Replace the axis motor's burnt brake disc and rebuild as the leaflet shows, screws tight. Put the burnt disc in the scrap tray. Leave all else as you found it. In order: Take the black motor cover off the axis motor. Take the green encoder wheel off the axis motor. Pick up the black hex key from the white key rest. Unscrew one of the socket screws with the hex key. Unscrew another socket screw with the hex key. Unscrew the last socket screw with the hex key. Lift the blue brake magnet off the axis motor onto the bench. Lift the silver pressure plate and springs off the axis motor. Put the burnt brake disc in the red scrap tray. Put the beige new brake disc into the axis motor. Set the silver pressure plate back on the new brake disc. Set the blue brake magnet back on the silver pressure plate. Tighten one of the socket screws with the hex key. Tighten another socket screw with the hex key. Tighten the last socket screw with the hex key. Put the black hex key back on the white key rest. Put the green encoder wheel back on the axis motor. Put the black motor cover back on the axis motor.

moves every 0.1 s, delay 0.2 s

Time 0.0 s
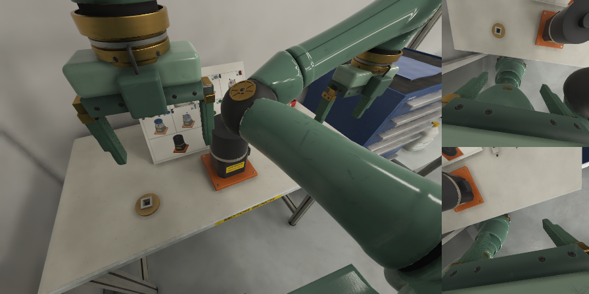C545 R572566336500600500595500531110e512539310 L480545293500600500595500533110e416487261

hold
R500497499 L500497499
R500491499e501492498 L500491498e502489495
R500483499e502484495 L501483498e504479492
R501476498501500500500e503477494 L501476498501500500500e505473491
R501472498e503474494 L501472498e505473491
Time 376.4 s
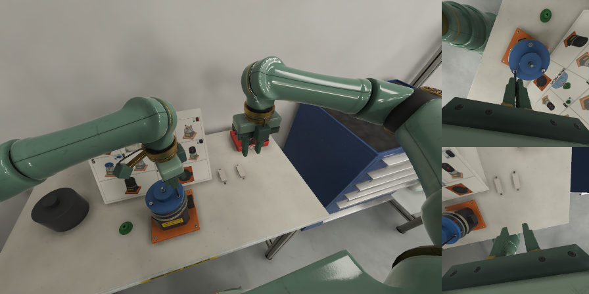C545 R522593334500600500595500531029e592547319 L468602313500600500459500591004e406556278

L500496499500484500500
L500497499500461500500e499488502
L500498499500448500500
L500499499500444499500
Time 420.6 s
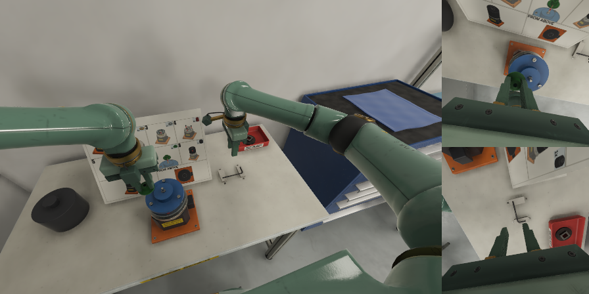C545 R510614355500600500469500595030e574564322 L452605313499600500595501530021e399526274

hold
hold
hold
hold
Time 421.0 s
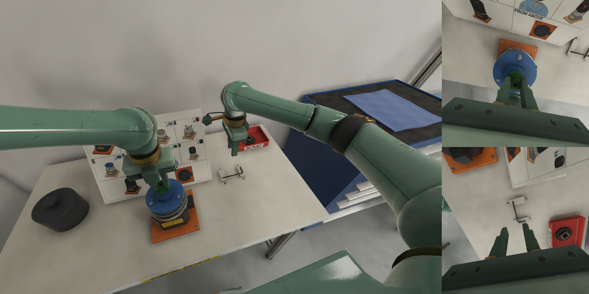C545 R510614355500600500469500595030e574564322 L456608315500600500595500530021e401528276

L500501499
L500503499
L500505499
L499505500500499500500
L499504500
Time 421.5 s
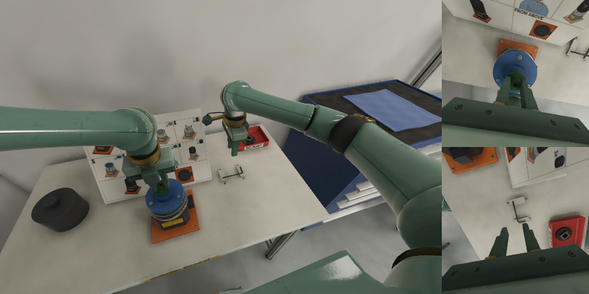C545 R510614355500600500469500595030e574564322 L456609315500600500595500530021e401528276

L500504500
hold
hold
hold
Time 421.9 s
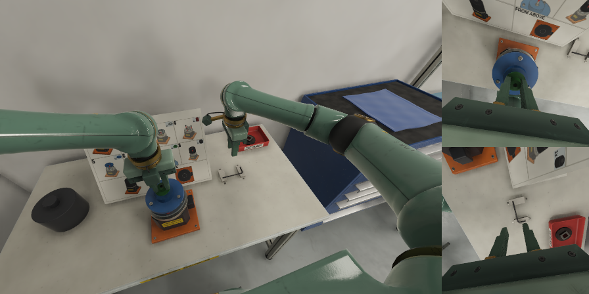C545 R510614355500600500469500595030e574564322 L456611315500600500595500531021e401530277

L500502499
L500505499
L500507499
L500507500
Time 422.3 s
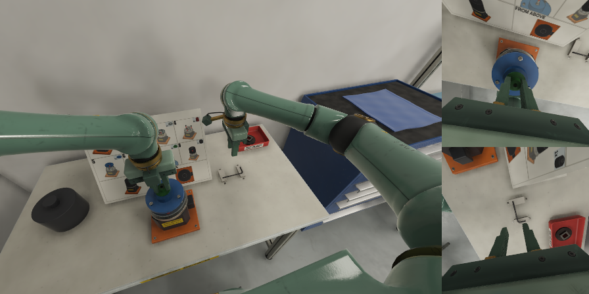C545 R510614355500600500469500595030e574564322 L456612315500600500595500531021e401530277

L500503500
L499498499
L499497499
hold
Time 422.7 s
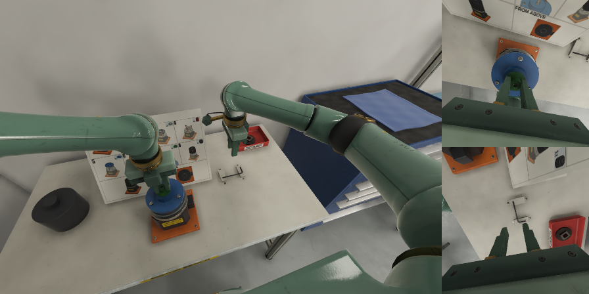C545 R510614355500600500469500595030e574564322 L456612315500600500595500531021e401530277

hold
hold
hold
L500499499
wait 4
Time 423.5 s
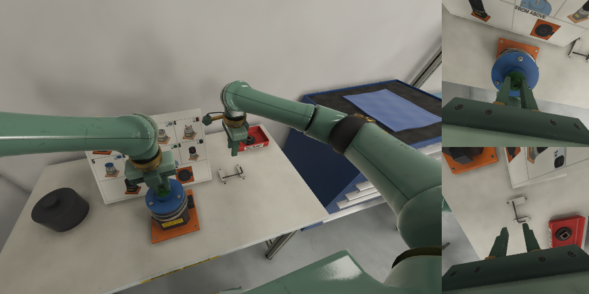C546 R510614355500600500469500595030e574564322 L456612315500600500595500531021e401530277

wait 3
L500499499500500500515
hold
hold
L500500500
L499497500
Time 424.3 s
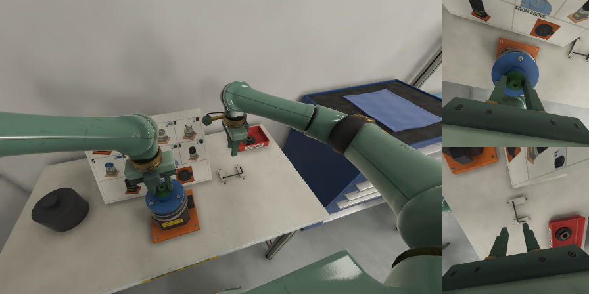C545 R510614355500600500469500595030e574564322 L456612315500600500595500531036e401530277

L494484500
L485473499500500500504
L469478499
L455491499500501500503
L448499499
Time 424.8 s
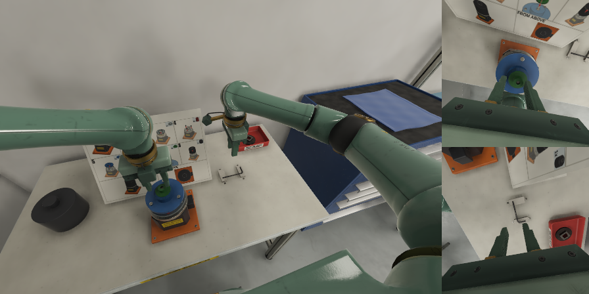C545 R510614355500600500469500595030e574564322 L452605315500600500595500531040e396526272

L447500499499500500503
L447499499
L447499499500500501503
L447500499
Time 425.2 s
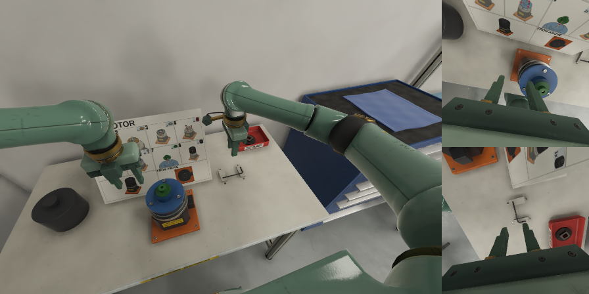C545 R510614355500600500469500595030e574564322 L431604314501600500595499530046e384528261

L447500500500500501503
L447500500
L447499499500500501503
L448499499
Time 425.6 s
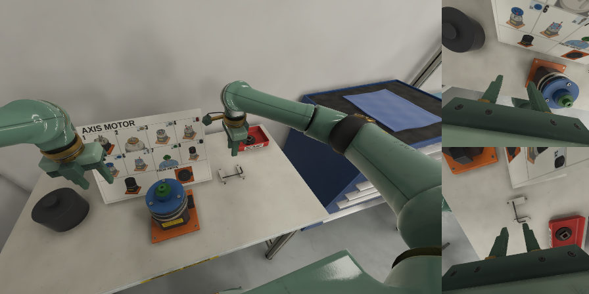C545 R510614355500600500469500595030e574564322 L409604314500600500595500530052e376530251

L448500499500500500503
L447500499
L448502499500500501504
L448507499
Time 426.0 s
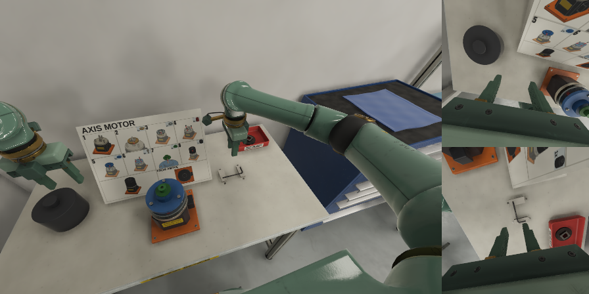C545 R510614355500600500469500595030e574564322 L387604313501600500595499530058e372533244

L453515499
L461528499
L472538500
L485539500e504517508
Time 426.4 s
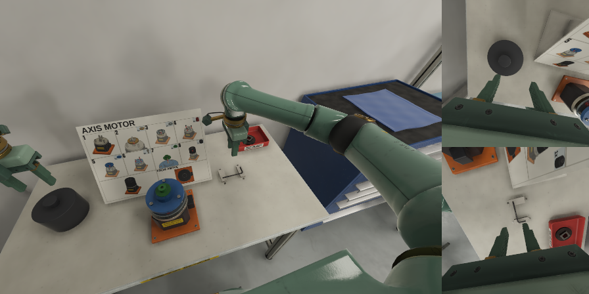C545 R510614355500600500469500595030e574564322 L368607312501600499596500529062e372536243

L496531501e504512507
L500517501
hold
hold
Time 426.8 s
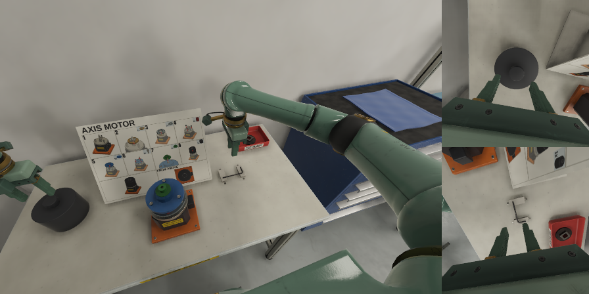C545 R510614355500600500469500595030e574564322 L360621312500600499596500530062e373543245

hold
hold
L501514502
L501528503
L501531502
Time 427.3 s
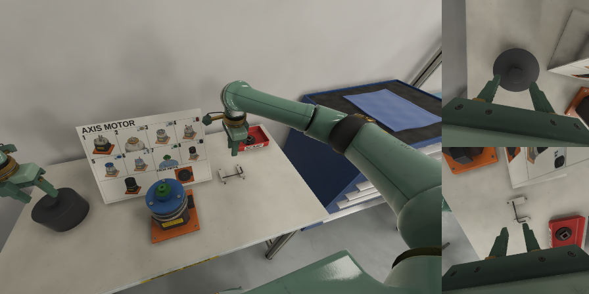C545 R510614355500600500469500595030e574564322 L360623312500600500596500530062e374545246

L500522501
L500512499
hold
hold
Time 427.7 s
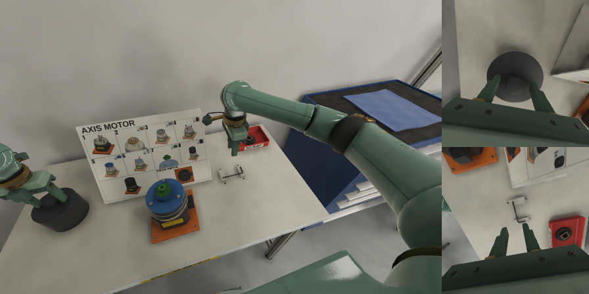C546 R510614355500600500469500595030e574564322 L360634313500600499596500530062e376550249

hold
hold
L500499500500500499460
L500499500500500499460
L500500500500500500460
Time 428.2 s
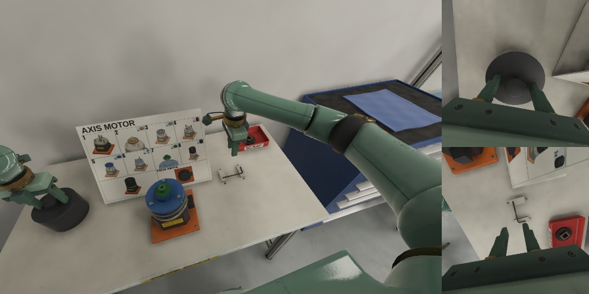C545 R510614355500600500469500595030e574564322 L360635313500600500596500529060e376551249

L500500500500500500490
L500500499500500500490
L500500499500500501490
hold
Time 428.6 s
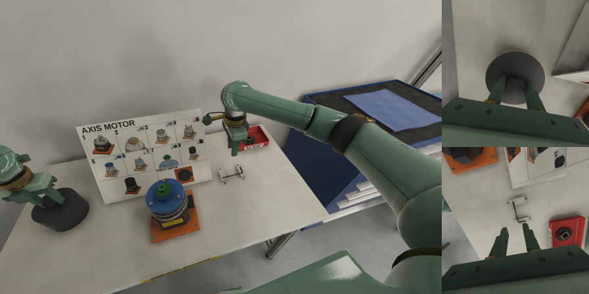C545 R510614355500600500469500595030e574564322 L360635313500600500596500529039e376551249

hold
L500500500
L500500500500500500500
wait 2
L500482500
L500464500
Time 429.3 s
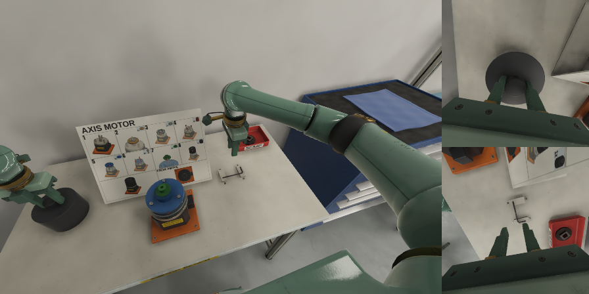C545 R510614355500600500469500595030e574564322 L360635313500600500596500530039e376551249

L500448500
L501443499e493471490
L502440499500500500500e495468492
L505441499
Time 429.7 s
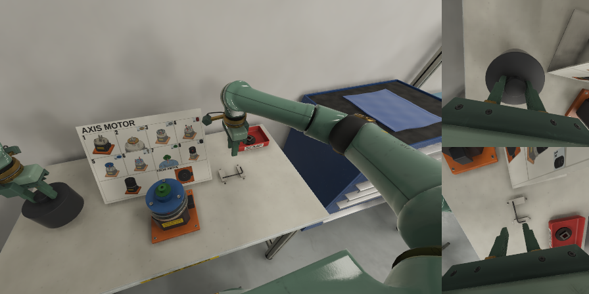C545 R510614355500600500469500595030e574564322 L361620313500600500596500530039e373542245

L513443499
L522447500
L533454500
L542462500
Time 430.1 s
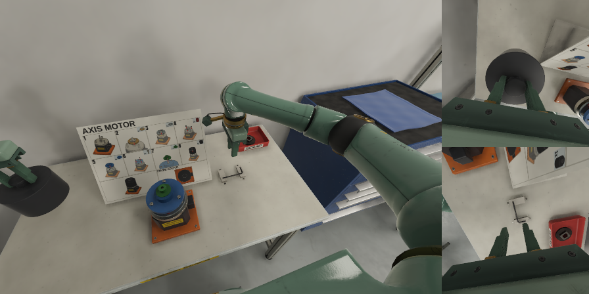C545 R510615355500600500469500595030e574564322 L364598313500600500595500530039e372531242

L550474500500500500500
L555483500
L558491499
L558496499
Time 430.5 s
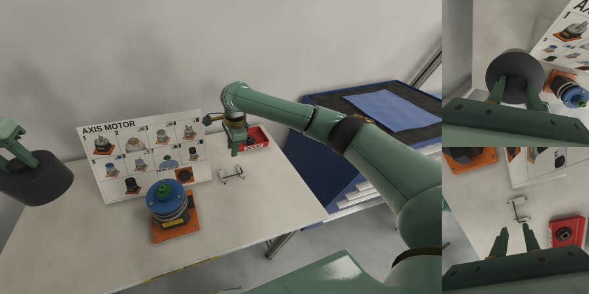C545 R510615355500600500469500595030e574564322 L382584314500600500595500530039e373524243

L560498500e513488518
L559498500e516486521
L559499499
L558498499
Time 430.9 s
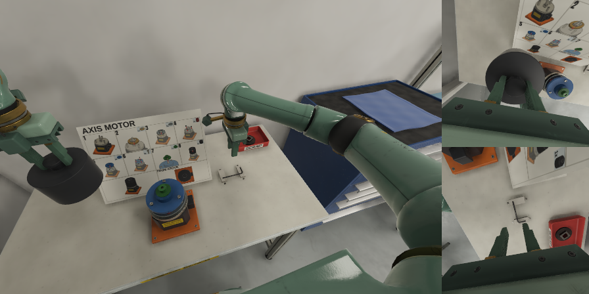C545 R510614355500600500469500595030e574564322 L406582314500600500595500530039e378519250

L558499499
L558499499
L558499500
L557499500
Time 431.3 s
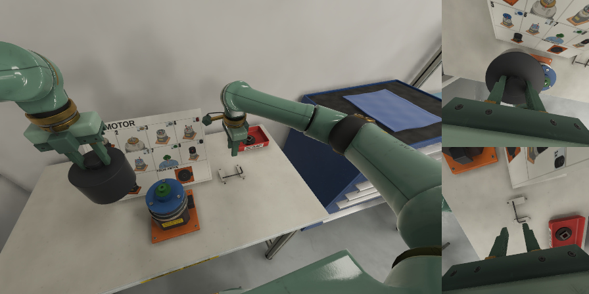C545 R510614355500600500469500595030e574564322 L429583315500600500595500530039e387515260

L551502499
L543507499
L527516499
L511523500500499499500
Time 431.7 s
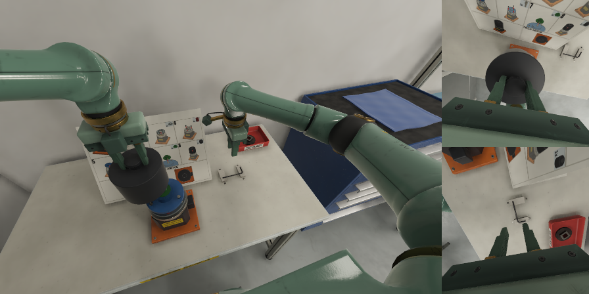C545 R510614355500600500469500595030e574564322 L451584315499600500595501530039e400512271

L502526499
L500523499
L500514499
hold
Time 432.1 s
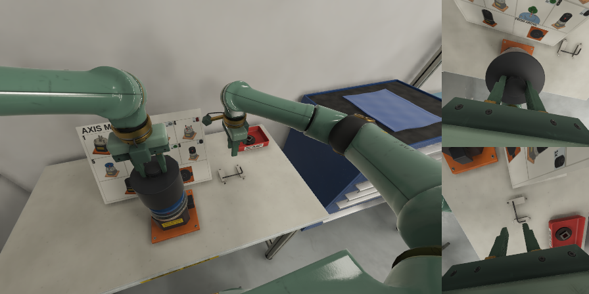C545 R510614355500600500469500595030e574564322 L456593315500600500595500531039e402518274

hold
hold
L500499500
L500501500
L501503500
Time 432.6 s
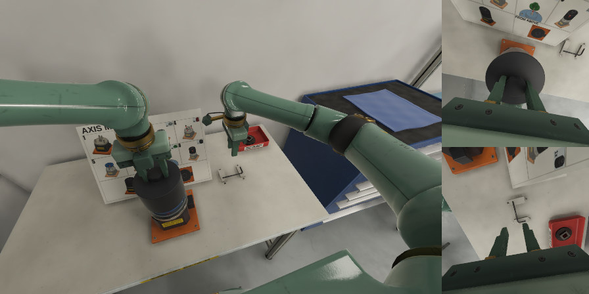C545 R510614355500600500469500595030e574564322 L456596315500600500595500531039e401519274

L500505499
L500505499
L500499499
hold
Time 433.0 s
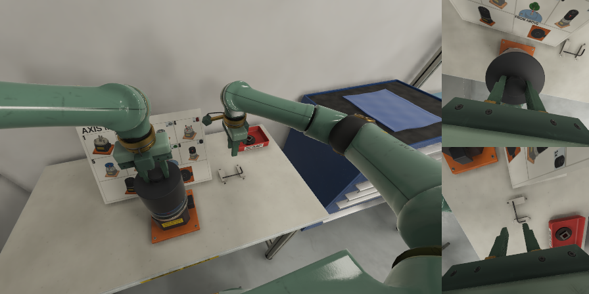C545 R510614355500600500469500595030e574564322 L456598315500600500595500531039e401520275

hold
hold
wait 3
L500499498
hold
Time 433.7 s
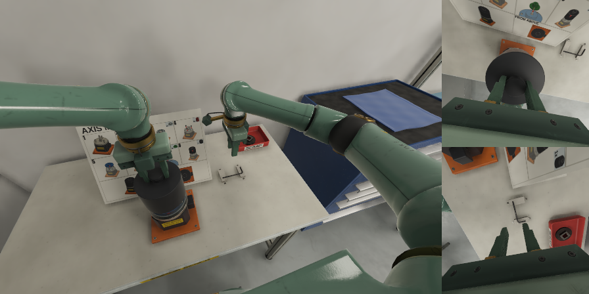C545 R510614355500600500469500595030e574564322 L456597315500600500595500531039e401520274

L500500499
L500502499
L500504499
L500505499
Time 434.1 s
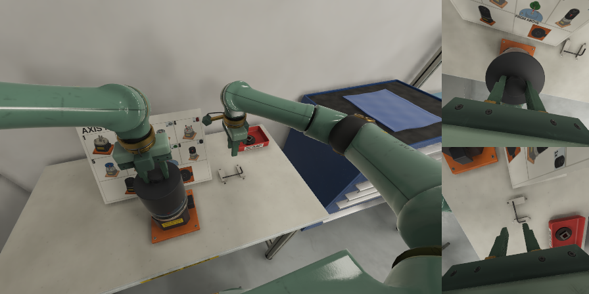C545 R510614355500600500469500595030e574564322 L456597315500600500595500531039e401520274

L500504500
L500504500
L501504500
L501504499
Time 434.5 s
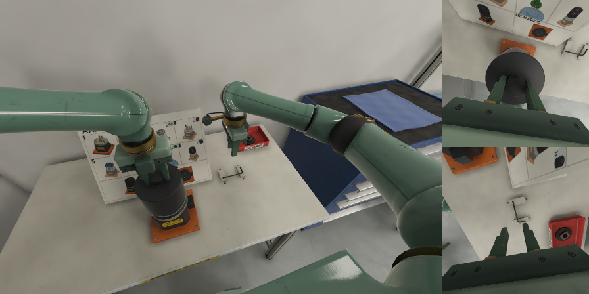C545 R510614355500600500469500595030e574564322 L456600315500600500595500531039e401522275

L500504499
L500505499
L500505500
L500504500
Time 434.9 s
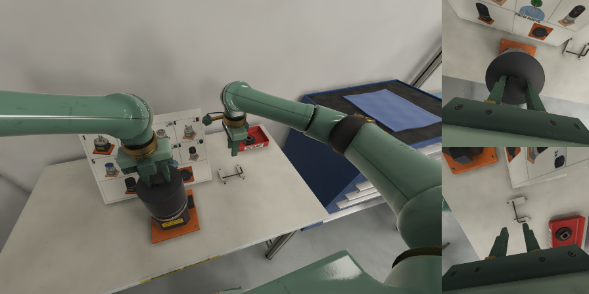C545 R510614355500600500469500595030e574564322 L456602315500600500595500531039e401523275

L500504499
L500504499
L500504499
L500504500
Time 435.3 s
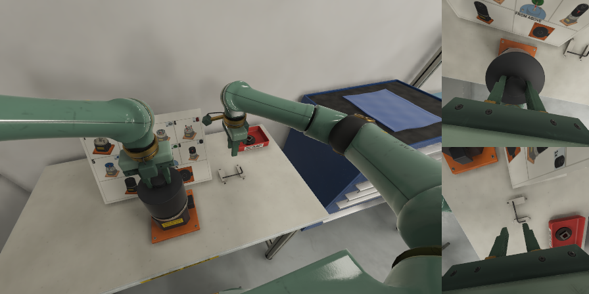C545 R510614355500600500469500595030e574564322 L456604315500600500595500531039e401524276

L501503500
hold
L500499499
hold
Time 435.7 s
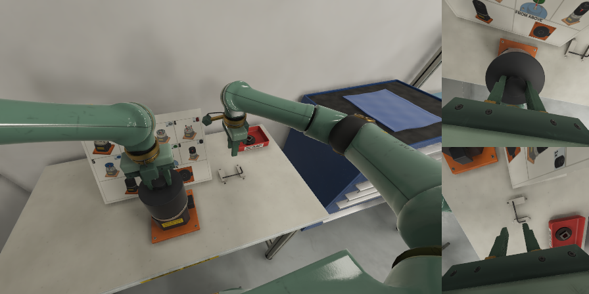C545 R510614355500600500469500595030e574564322 L456606315500600500595500531039e402525276

hold
L500502499
L500505499
L500508499
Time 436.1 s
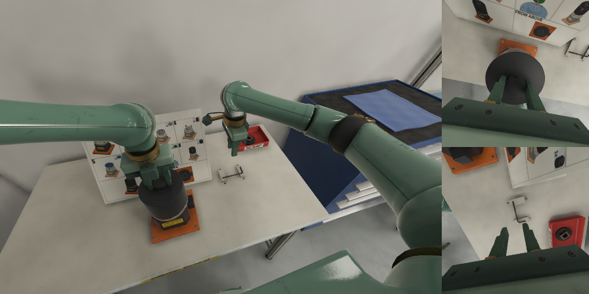C545 R510614355500600500469500595030e574564322 L456606315500600500595500531039e402526276

L500510499
L500509499
L500505499
L500501499
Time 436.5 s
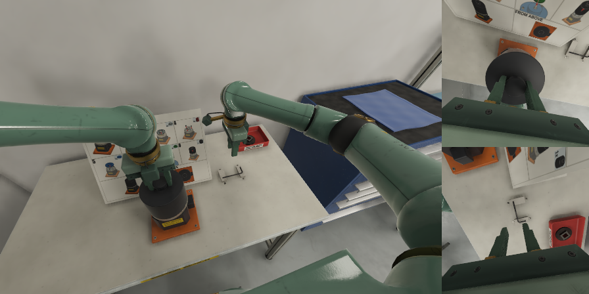C545 R510614356500600500469500595030e574564322 L456607316500600501595500531039e402526277

L500498499
L500496499
hold
hold
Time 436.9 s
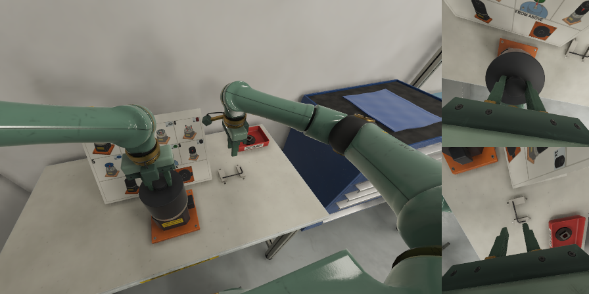C546 R510614355500600500469500595030e574564322 L456607315500600500595500531039e402526276

L500499499
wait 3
L500499499500500500523
hold
hold
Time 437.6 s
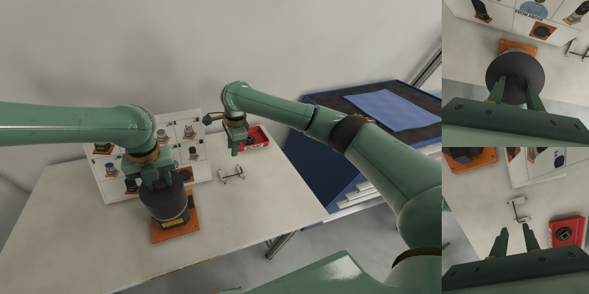C546 R510614355500600500469500595030e574564322 L456607315500600500595500531039e402526276

hold
L500497499
L500483499
L499467498
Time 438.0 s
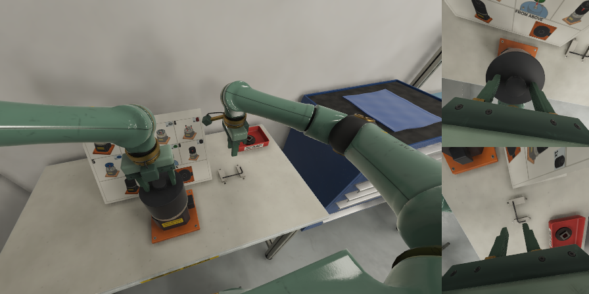C545 R510614355500600500469500595030e574564322 L456607315500600500595500531062e401526276

L493458494
L485459489
L473470480
L464482473
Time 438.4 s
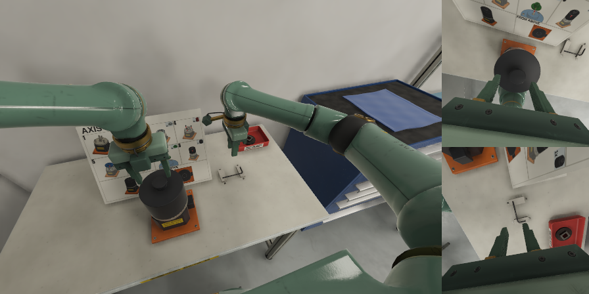C545 R510614355500600500469500595030e574564322 L453591313500600500595500531062e398516271

L459490469
L457492469
L457493468499500501500
L458493468
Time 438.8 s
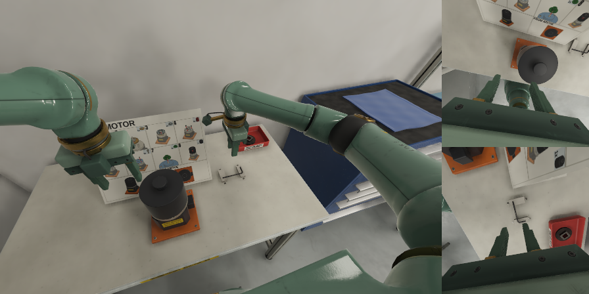C545 R510614355500600500469500595030e574564322 L438586301501600501595499531062e384513256

L458493469
L459493470
L465494474
L474496479
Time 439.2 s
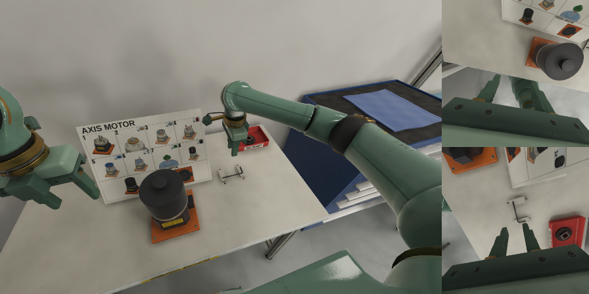C545 R510614355500600500469500595030e574564322 L421583288501600501595499531062e373516236

L486498489
L495500496
hold
hold
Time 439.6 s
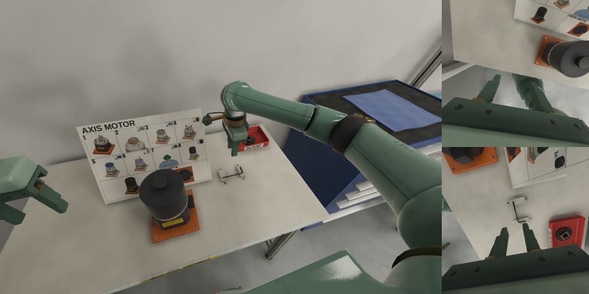C545 R510614355500600500469500595030e574564322 L414582283501600500595499531062e369518227

hold
hold
hold
hold
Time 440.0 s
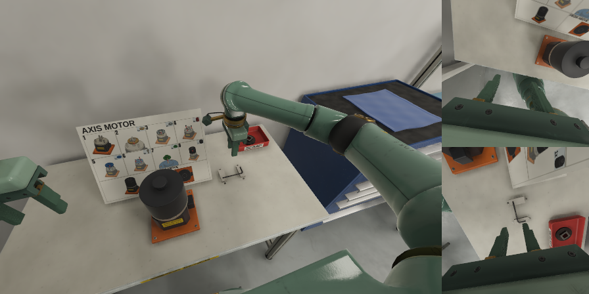C545 R510614355500600500469500595030e574564322 L414582283500600500595500531062e370518227

hold
hold
hold
hold
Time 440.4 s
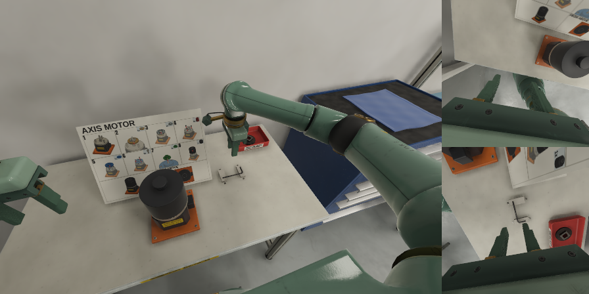C545 R510614355500600500469500595030e574564322 L414582283500600500595500531062e370518227

done
